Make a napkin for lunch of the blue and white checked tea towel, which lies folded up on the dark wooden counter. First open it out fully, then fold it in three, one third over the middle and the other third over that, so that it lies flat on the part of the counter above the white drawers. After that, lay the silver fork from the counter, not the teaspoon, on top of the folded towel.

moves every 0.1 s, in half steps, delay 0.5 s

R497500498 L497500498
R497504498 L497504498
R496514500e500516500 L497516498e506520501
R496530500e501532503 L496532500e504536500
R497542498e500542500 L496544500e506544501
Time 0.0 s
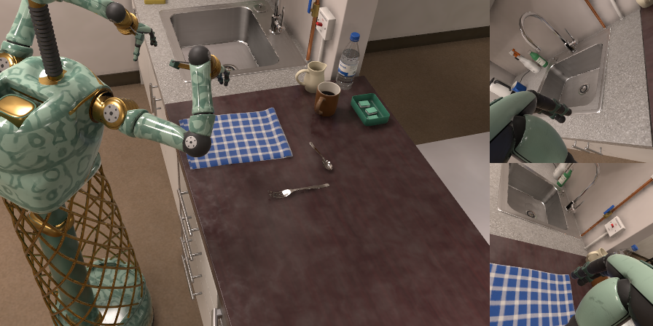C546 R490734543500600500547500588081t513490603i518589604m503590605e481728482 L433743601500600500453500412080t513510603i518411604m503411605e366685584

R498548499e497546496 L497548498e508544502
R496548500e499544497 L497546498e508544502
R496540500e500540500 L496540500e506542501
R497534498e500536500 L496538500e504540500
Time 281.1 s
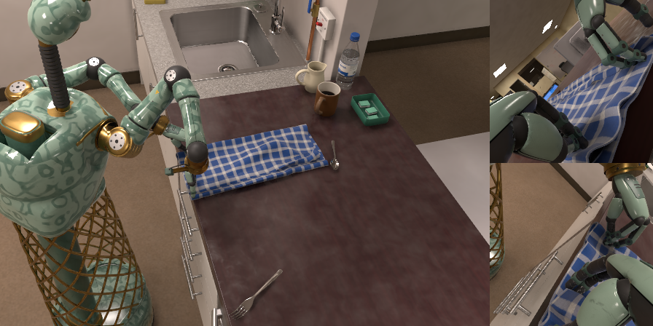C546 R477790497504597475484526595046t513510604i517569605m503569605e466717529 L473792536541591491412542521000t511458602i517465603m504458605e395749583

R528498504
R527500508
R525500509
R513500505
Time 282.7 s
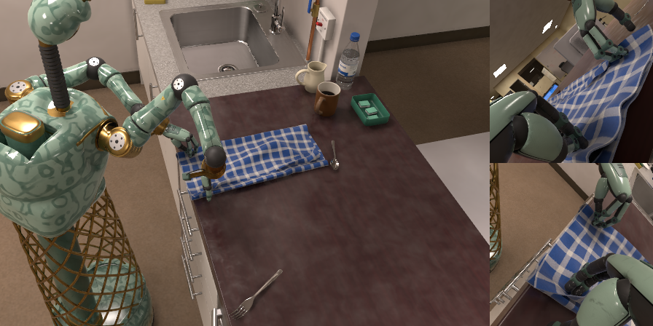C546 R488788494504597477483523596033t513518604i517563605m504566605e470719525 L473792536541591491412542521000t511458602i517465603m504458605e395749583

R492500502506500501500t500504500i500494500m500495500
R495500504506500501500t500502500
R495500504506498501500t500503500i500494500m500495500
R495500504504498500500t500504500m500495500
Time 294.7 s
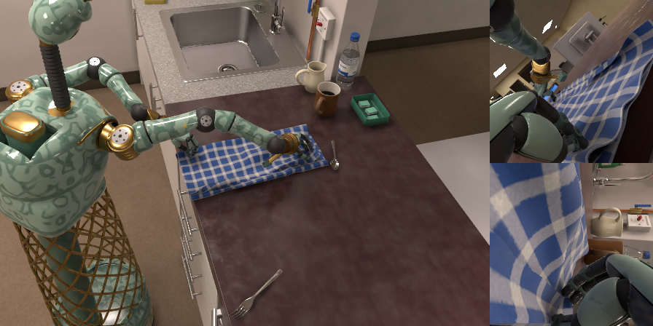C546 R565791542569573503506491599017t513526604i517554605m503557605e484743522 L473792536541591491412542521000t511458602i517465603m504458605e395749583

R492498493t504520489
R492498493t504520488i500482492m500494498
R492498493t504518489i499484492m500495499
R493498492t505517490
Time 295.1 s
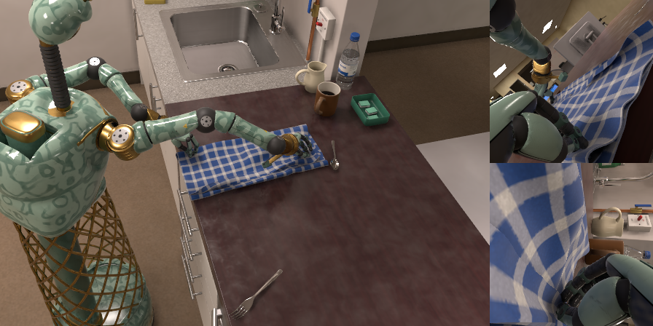C546 R565792542569573503506491599000t513539600i517547603m503550602e484744522 L473792536541591491412542521000t511458602i517465603m504458605e395749583

R492500493t501489506i501507504m500504504
R491500495t501492506i501505504m500502504
R492498498i501503503m500500503
Rt502497503i500498501m500497501 L496500500
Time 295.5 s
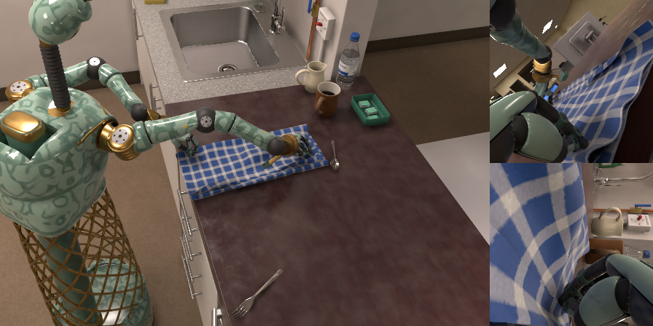C546 R565792541569573503506491599000t511544598i517542601m503546601e484743521 L473792536541591491412542521000t511458602i517465603m504458605e395749583

Rt501502501i500496500m500495500
Rt501504501i500495500m500495500
Rt501505500i500495499m500495500 Li497518488
Ri500494498m500494499
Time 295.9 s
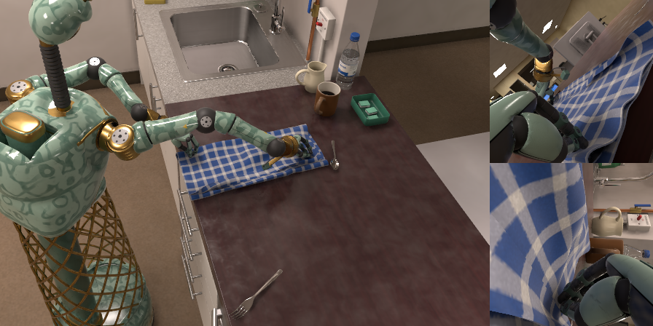C546 R565792540569573503506491599000t511537603i518546605m503548605e484743521 L473792536541591491412542521000t511458602i517465603m504458605e395749583

Rt502511497i499494498m500497498
Rt504526489i498485493m501493495
Rt506538479i497477488m501489493
Rt507540475i497474485m501487493
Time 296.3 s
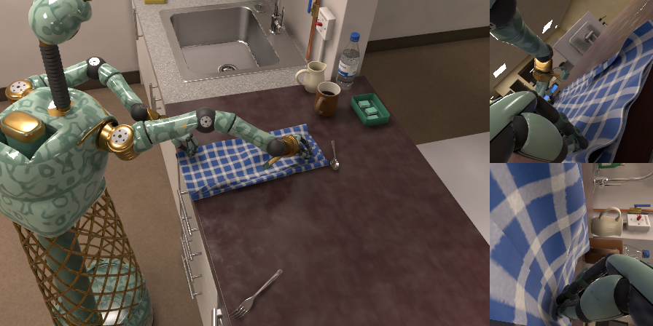C546 R565792540569573503506491599000t512536605i518544606m503543606e484743521 L473792536541591491412542521000t511458602i517465603m504458605e395749583

Rt508537476m501487493
Rm501487492
hold
hold
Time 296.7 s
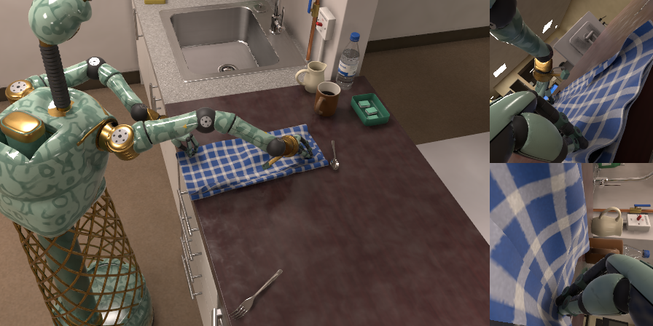C546 R565792540569573503506491599000t511541604i517542606m504542605e484743521 L473792536541591491412542521000t511458602i517465603m504458605e395749583

hold
Rt508533478m502489493
hold
hold
hold
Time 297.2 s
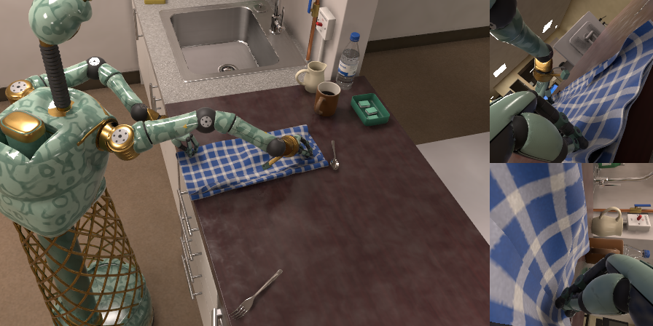C546 R565792540569573503506491599000t511544603i518540605m503541604e484743521 L473792536541591491412542521000t511458602i517465603m504458605e395749583

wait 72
R495500488500504500500
R498500478500506500500
R500498475500506500500
R499498477498506499500
R496500486
R493500496500502500500
R494498499
hold
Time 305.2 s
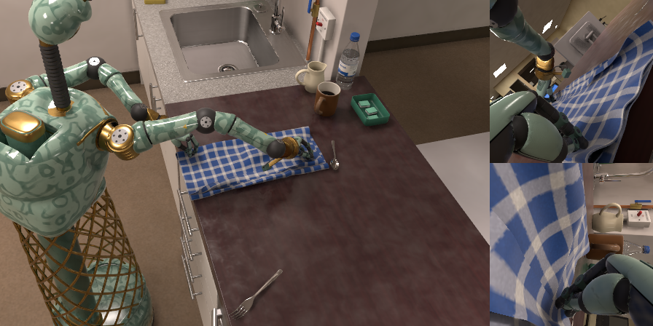C546 R566792536569573501509491599000t511544603i518540605m503541604e484743520 L473792536541591491412542521000t511458602i517465603m504458605e395749583

hold
hold
hold
hold
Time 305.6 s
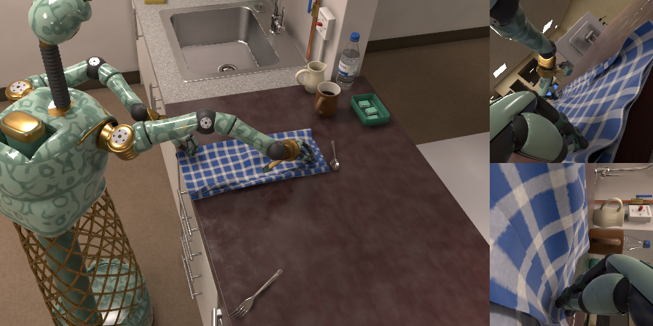C546 R566792535569573499511491599000t511544603i518540605m503541604e484743519 L473792536541591491412542521000t511458602i517465603m504458605e395749583

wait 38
R489474496
R481452494t505522487i498486492m501495496
R466452490497498510500t503499498i500505500m500510501
R451460484493496521500t502475502i500520501m500519501
R443470479490494526500t502472502i500520501m500515501
R439478477490494531500t501474502i500517501m500511500
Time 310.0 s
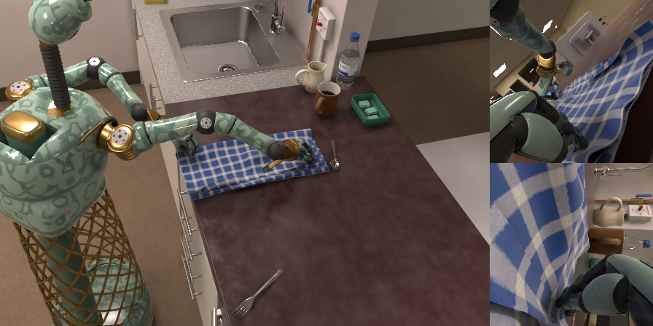C546 R566790534569573499511491599000t511544603i518540605m503541604e484741520 L474792536541591491412542521000t511458602i517465603m504458605e395749583

R438482475489494533500t500486500i500508500m501507500
R436484476490492531500
R429490476488490530500
R420496476486490529500
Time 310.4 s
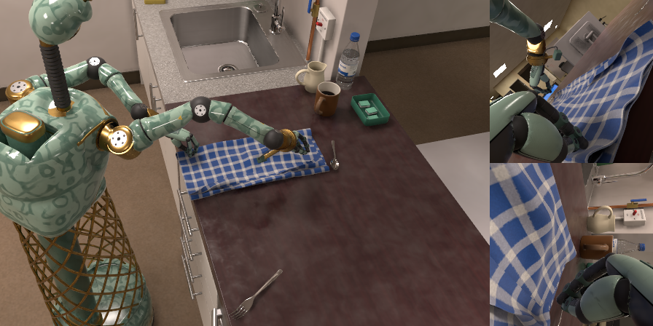C546 R557781531559581497509497600013t512530604i518554606m503556605e480732521 L473792536541591491412542521000t511458602i517465603m504458605e395749583

R412500474485488526500
R407506473484486525500
R405508474484486525500
R405508474484488525500
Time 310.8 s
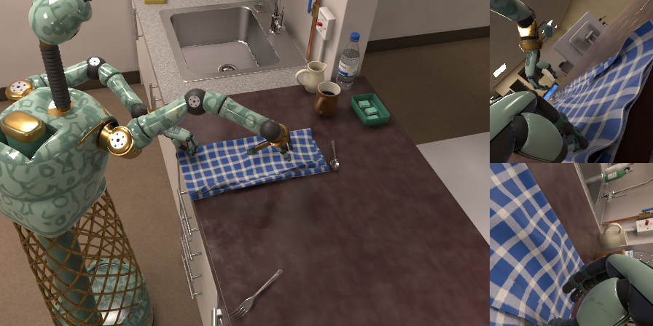C546 R543778526539592493503506600033t512516604i518562606m504562605e477726523 L473792536541591491412542521000t511458602i517465603m504458605e395749583

R409508474485488523500
R415506475486488522500
R428506481488488518500 L497500498
R447506484491492516500
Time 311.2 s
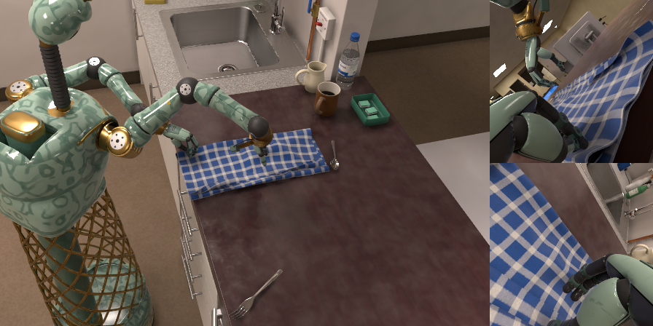C546 R523778520523596485491517598034t512516604i518562606m504562605e471721528 L473792536541591491412542521000t511458602i517465603m504458605e395749583

R471502491494496510500
hold
hold
hold
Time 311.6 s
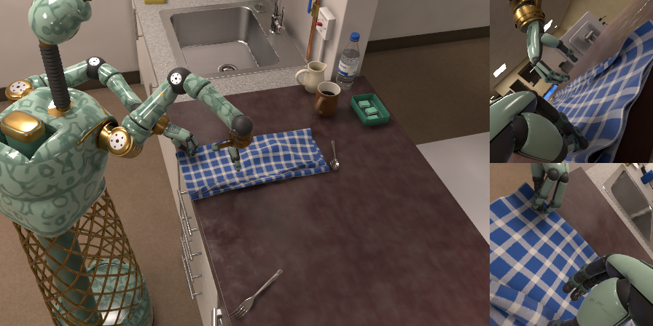C546 R505780515510597477480525595034t512516604i518562606m504562605e465718533 L473792536541591491412542521000t511458602i517465603m504458605e395749583

hold
R498502499
R500502500
hold
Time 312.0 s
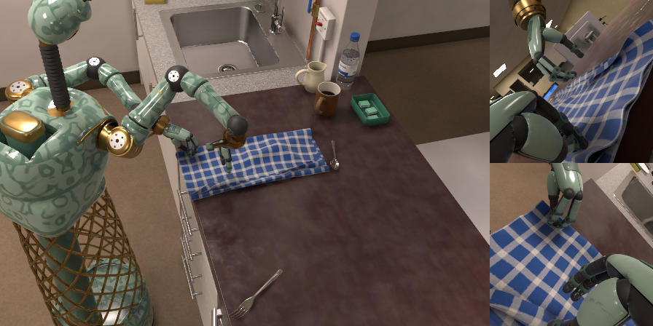C546 R501780514506597475477526594034t512516604i518562606m504562605e465718534 L473792536541591491412542521000t511458602i517465603m504458605e395749583

hold
hold
R483514490500492500500
R469530482500486500500
R467534481500486500500
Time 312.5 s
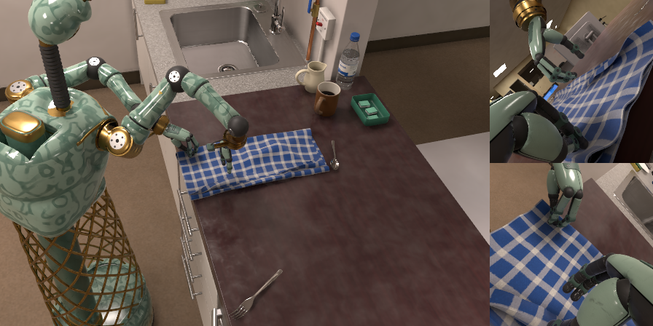C546 R502780514506597475477526594034t512516604i518562606m504562605e465719534 L473792536541591491412542521000t511458602i517465603m504458605e395749583

R474530481500488500500
R487526482
R498520483
R502510480
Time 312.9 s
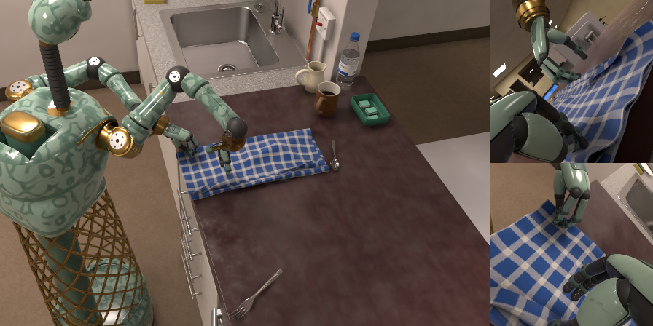C546 R499784512507597475472526592034t512516604i518562606m504562605e465719534 L473792536541591491412542521000t511458602i517465603m504458605e395749583

R502502480
R505500482498498499500
R510498487498496499500
R515498497497494498500
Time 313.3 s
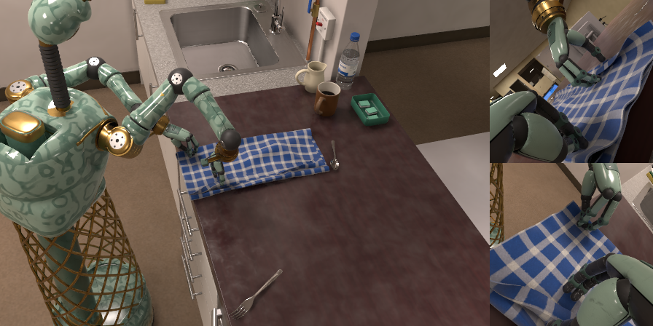C546 R496790508509597476467526591034t512516604i518562606m504562605e467720532 L473792536541591491412542521000t511458602i517465603m504458605e395749583

R520498505497494498500
R523498508497494498500
R523498508497494496500
R526498507499496497500
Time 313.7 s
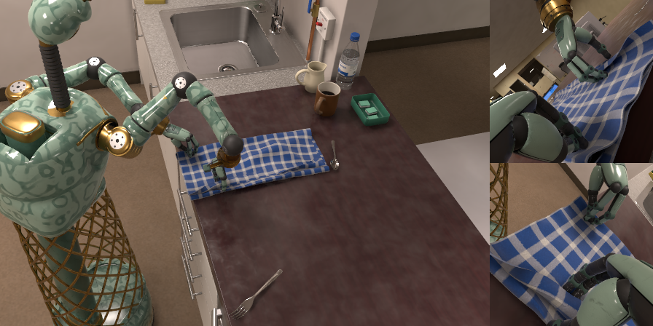C546 R498790505509597475466526590034t512516604i518562606m504562605e470721530 L473792536541591491412542521000t511458602i517465603m504458605e395749583

R527498508
R526498510
R528498511
R527500508
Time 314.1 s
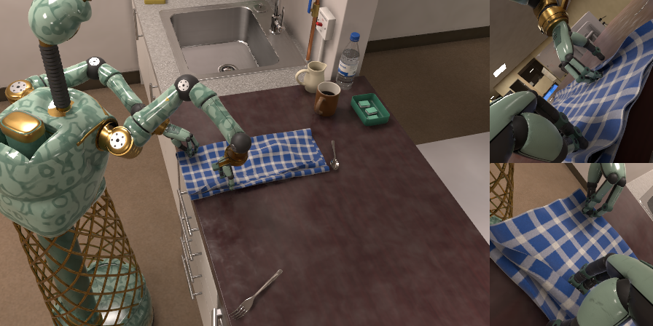C546 R504790506511596473462529588034t512516604i518562606m504562605e471723530 L473792536541591491412542521000t511458602i517465603m504458605e395749583

R527500508
R528500511
R526500510
R526498510
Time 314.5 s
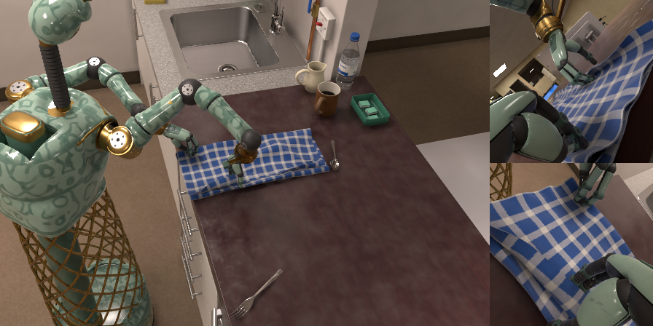C546 R511790508511596473461529588034t512516604i518562606m504562605e474726528 L473792536541591491412542521000t511458602i517465603m504458605e395749583

R525498509
R511500504
hold
hold
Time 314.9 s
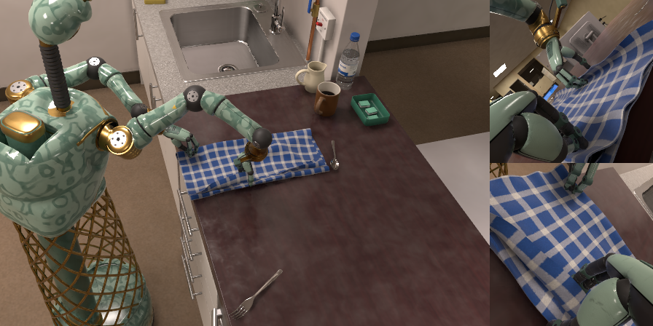C546 R518790511511596473461529587034t512516604i518562606m504562605e477729526 L473792536541591491412542521000t511458602i517465603m504458605e395749583

hold
hold
R506498501
R518494505
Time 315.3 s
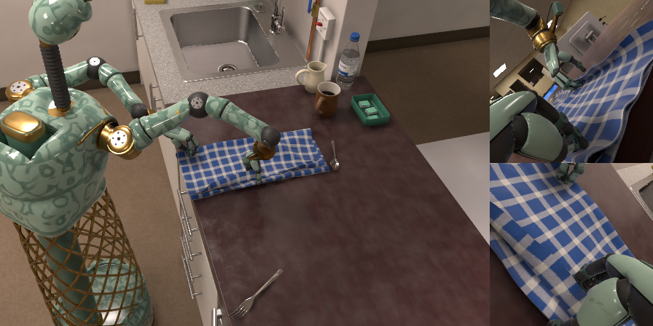C546 R522790512512596473461529588034t512516604i518562606m504562605e479732524 L473792536541591491412542521000t511458602i517465603m504458605e395749583

R521496507503500495500
R521498507505500491500
R521498507504500489500
R521498507505500487500
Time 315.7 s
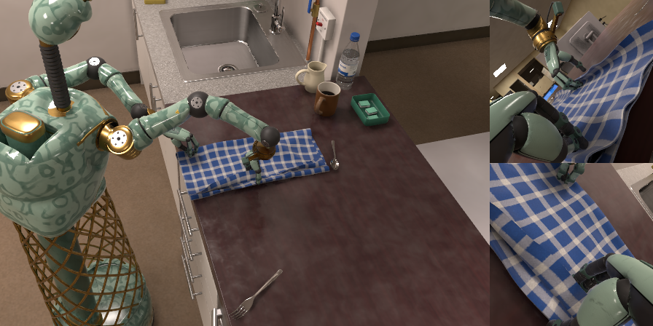C546 R523790512512596473462529588034t512516604i518562606m504562605e480732523 L473792536541591491412542521000t511458602i517465603m504458605e395749583

R521498507505500487500
R521498507505500487500
R518500508507500488500
R517500507508500486500
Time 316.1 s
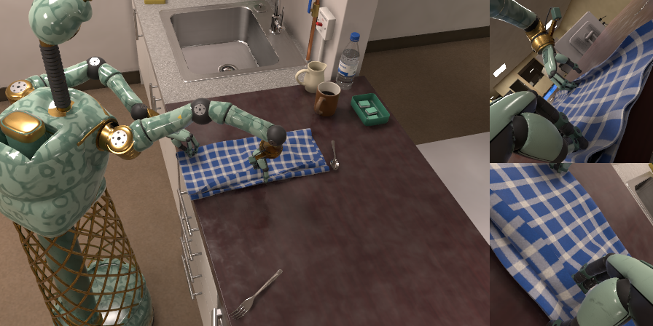C546 R530789514517595475463529588034t512516604i518562606m504562605e482735520 L473792536541591491412542521000t511458602i517465603m504458605e395749583

R514500503506500485500
R513498505505500487500
R512498507505500487500
R511500504505500487500
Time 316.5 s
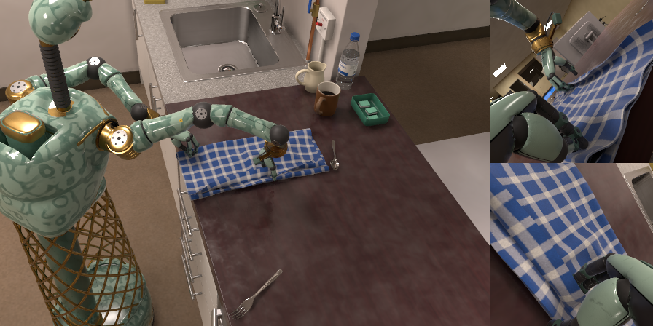C546 R536789516525594479466529589034t512516604i518562606m504562605e483736517 L473792536541591491412542521000t511458602i517465603m504458605e395749583

R511500504505500487500
R511500504507500488500
R511500504506500490500
R510500503504500489500
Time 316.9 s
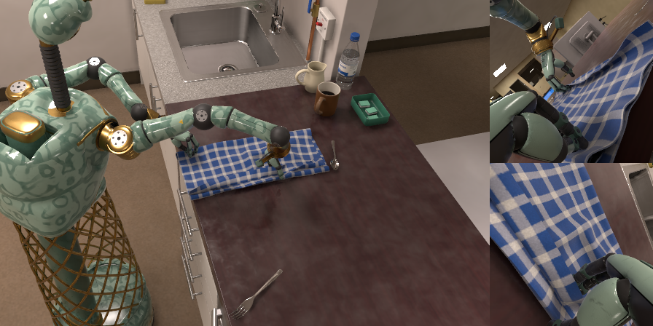C546 R541789517535592483469528591034t512516604i518562606m504562605e483736517 L473792536541591491412542521000t511458602i517465603m504458605e395749583

R503500504
hold
hold
hold
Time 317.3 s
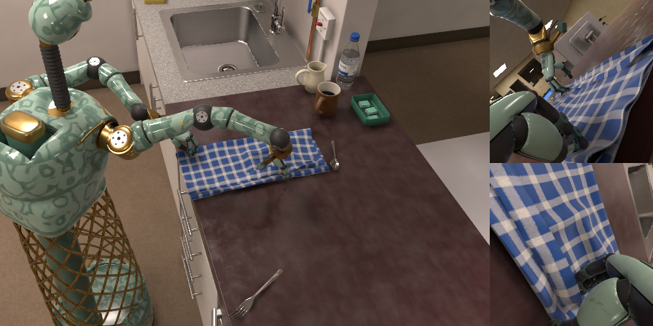C546 R545789519543589487471527592034t512516604i518562606m504562605e483737516 L473792536541591491412542521000t511458602i517465603m504458605e395749583

hold
hold
R489500499
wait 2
R493498501
hold
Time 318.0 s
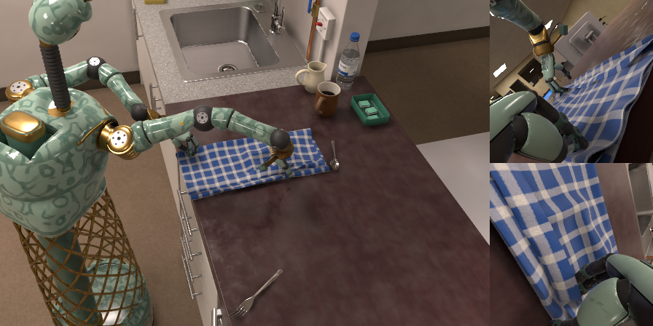C546 R547789519546588488472527592034t512516604i518562606m504562605e483737516 L473792536541591491412542521000t511458602i517465603m504458605e395749583

hold
R490500494502502501500
R487500490503506502500
R486500488503508502500
R486500488503506504500
R488500489503506504500
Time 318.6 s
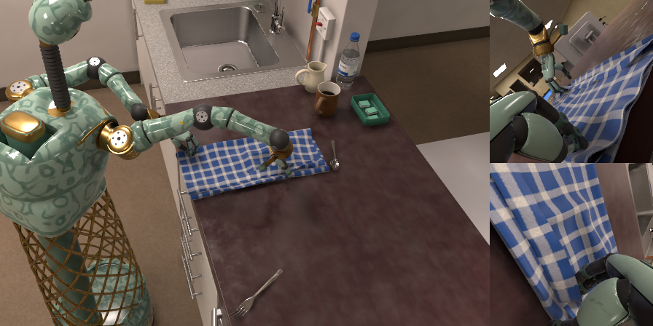C546 R546789519546588488472527592034t512516604i518562606m504562605e483736517 L473792536541591491412542521000t511458602i517465603m504458605e395749583

R490498490503508502500
R491498491503508502500
R491496491503508504500
R491496491503508504500
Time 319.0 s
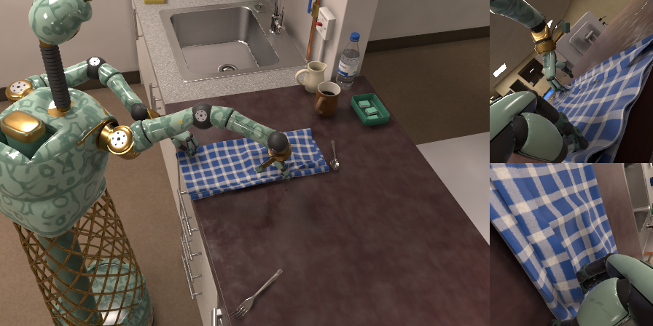C546 R545789517543589488476524594034t512516604i518562606m504562605e482735516 L473792536541591491412542521000t511458602i517465603m504458605e395749583

R491498492503506502500t500503500i499497500m500497500
R491500495504506500500t501507499i499495499m500498499
R493500501504504500500t500503500i500497500m500498500
R493500505506504501500t500504500i500496500m500498500
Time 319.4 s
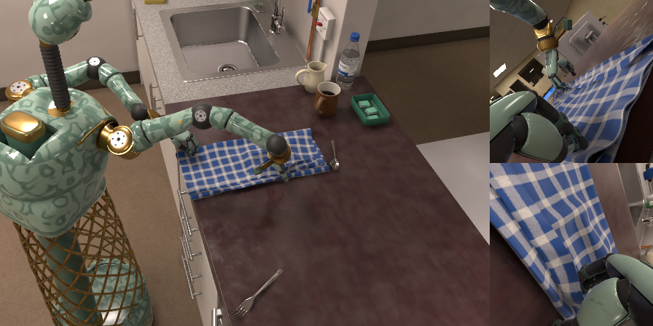C546 R544789515540591488481521596034t512516604i518562606m504562605e482734515 L473792536541591491412542521000t511458602i517465603m504458605e395749583

R493500505506504501500t501514497i500490498m500495499
R491500504505504498500t500503500i500496500m500495500
R491500504505504498500t500502500i500496500m500496500
R493500505506504501500t499498502i500499501m500497501e502504488
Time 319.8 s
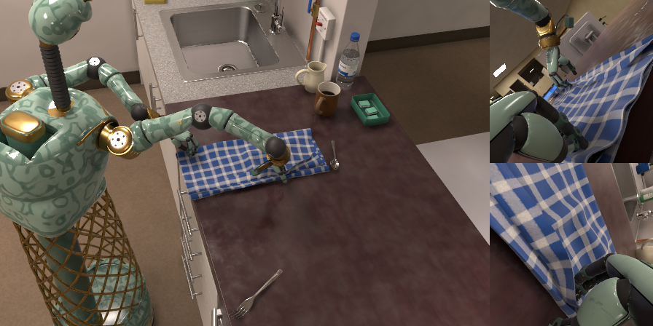C546 R543789514539592489485518597027t513520604i517559605m504560605e482734514 L473792536541591491412542521000t511458602i517465603m504458605e395749583

R495500504506504501500t500501501i500496500m500496500
R495500504505502498500t500502500i500496500m500495500
R493500505505502498500t500505500i500495500m500495500
R493498505504504500500i500495500m500495500
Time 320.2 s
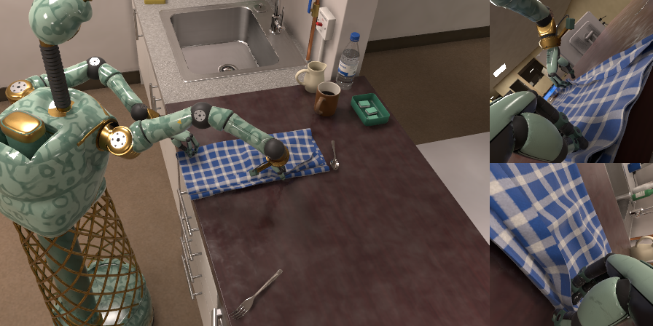C546 R543789515538592492488514598016t513526603i518553605m504555605e482733515 L473792536541591491412542521000t511458602i517465603m504458605e395749583

R494498503504504500500t500504500i500495500m500495500
R495500502504502500500t500504500i500495500m500495500
Rt500504500i500495499m500495500
Rt500504500i500494499m500495500
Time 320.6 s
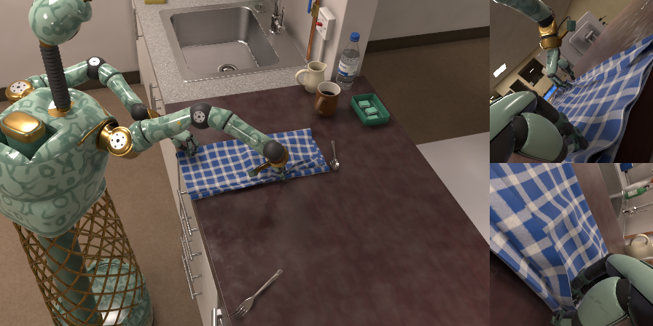C546 R543789516538592495490509599010t513527604i518549605m504550605e481732513 L473792536541591491412542521000t511458602i517465603m504458605e395749583

Rt500505500i500494498m500495500
Rt500506500m500494500
Rt500509498i499496499m500497499
Rt502523490i498486494m500492495
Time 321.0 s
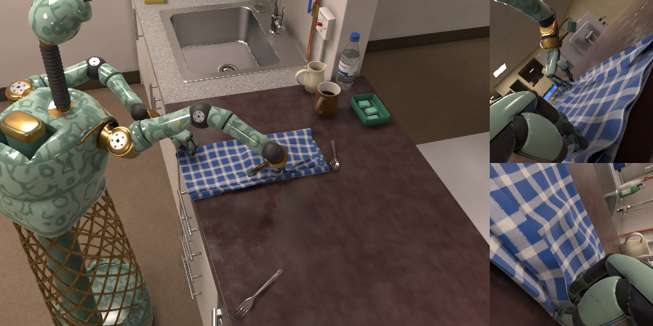C546 R543789517538593497492506600000t513531605i518544606m504545605e481732513 L473792536541591491412542521000t511458602i517465603m504458605e395749583

Rt504536480i496477488m501487492
Rt506540475i497473484m502485491
R496498500
hold
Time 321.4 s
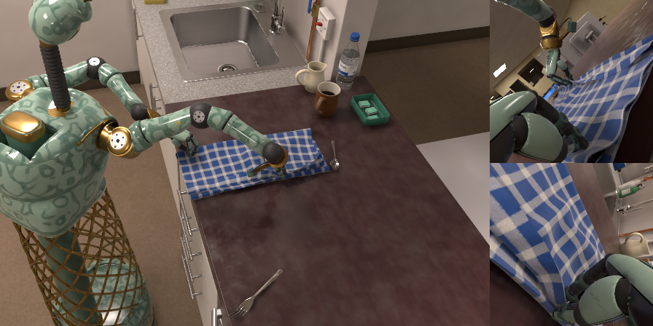C546 R543789517538593497492506600000t513532606i518542606m503541607e481732513 L473792536541591491412542521000t511458602i517465603m504458605e395749583

hold
hold
hold
hold
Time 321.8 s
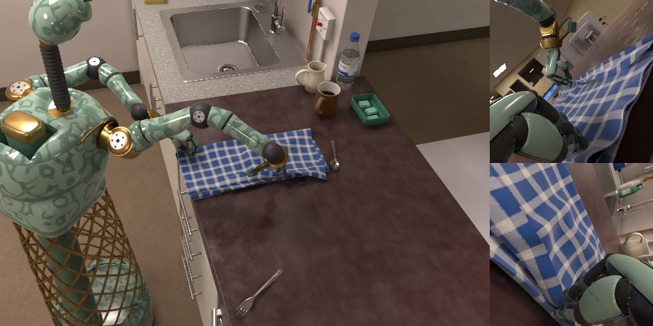C546 R543789517538593497492506599000t513534605i518540605m503540605e481732513 L473792536541591491412542521000t511458602i517465603m504458605e395749583

hold
R497482498504500497500
R499462497506498497500
R499456497506498497500
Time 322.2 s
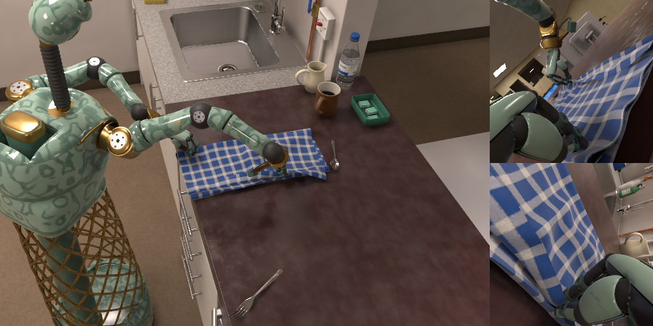C546 R543789517538593497492506599000t513534605i518540605m503540605e481732513 L473792536541591491412542521000t511458602i517465603m504458605e395749583

R498458499505500498500
R497460505505500498500
R496466507505500496500
R495480504
hold
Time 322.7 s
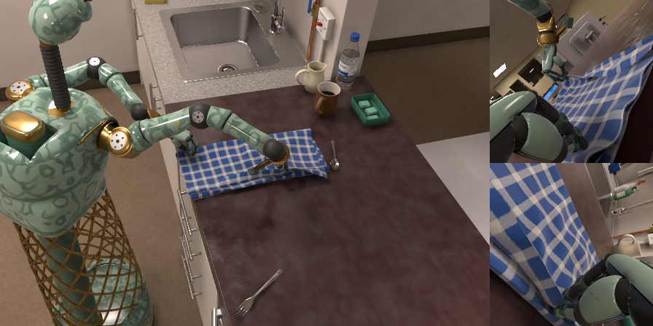C546 R544783517539592500491503600000t513534605i518540605m503540605e481730511 L473792536541591491412542521000t511458602i517465603m504458605e395749583

hold
hold
hold
hold
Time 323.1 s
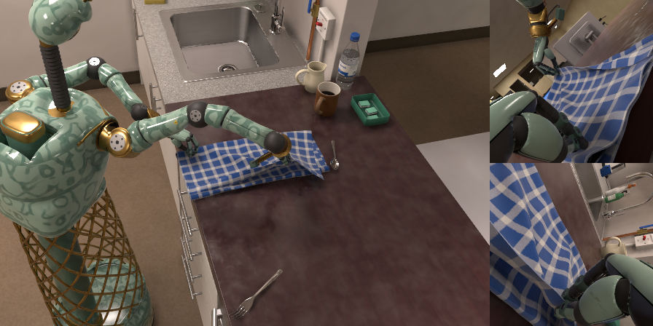C546 R544776518541591503492500600000t513534605i518540605m503539605e480728510 L473792536541591491412542521000t511458602i517465603m504458605e395749583

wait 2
R497518496
R501538494500498500500
R502544492
R501544494500498500500
R498540495
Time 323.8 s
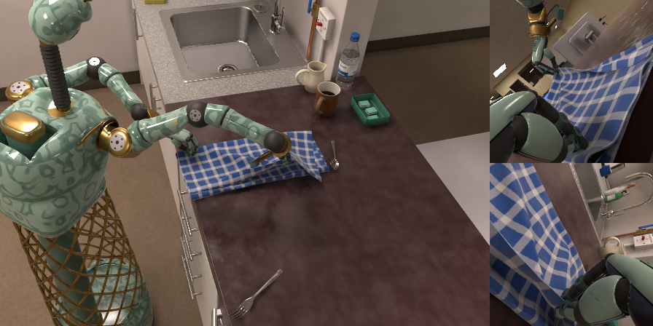C546 R544776518541591503492500600000t513534605i518540605m503539605e480728510 L473792536541591491412542521000t511458602i517465603m504458605e395749583

R497534494t505538477m502487492
R494518494497500501500t504530484i498483491m501492495
R492502493493502501500t501514494i499495497m501499497
R491496492490504501500t500495499i500510500m500512500
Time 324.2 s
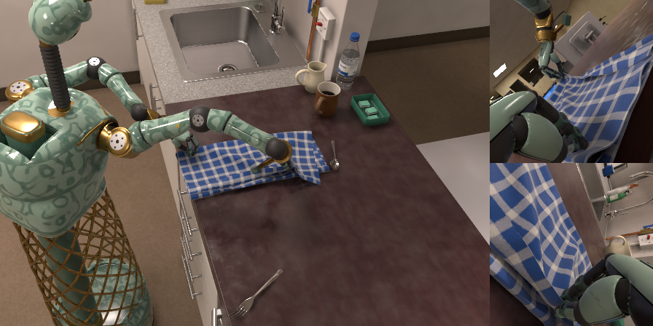C546 R546784517540591504490500600000t513534605i518540605m503539605e483734509 L474792536541591491412542521000t511458602i517465603m504458605e395749583

R490496494490502501500t500499500i500504500m500505500
R491498495488502500500t500490500i500511499m499513500
R492498493488502500500t500494500i500506500m500505500
R492496493490502501500t500489500i500510500m500510500
